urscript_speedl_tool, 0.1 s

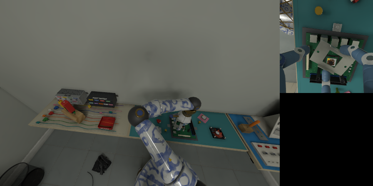R 296 663 329, -2 100 1, 48 0 88, 61, tips 0 -44 147, 35 17 148, -29 16 147. Base. Head 25 45. Camera 754, 0 71 71, 100 0 0

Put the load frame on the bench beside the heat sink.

speedl(in_tool([0.159, -0.154, 0.032, -0.01, 0.04, 1.49]), a=5)
rq_move(172)
set_thumb([0.000, 0.000, 0.000])
set_index([0.000, 0.000, 0.000])
set_middle([0.000, 0.000, 0.000])
set_base([0.000, 0.000, 0.00])
set_head([0.00, 0.00])
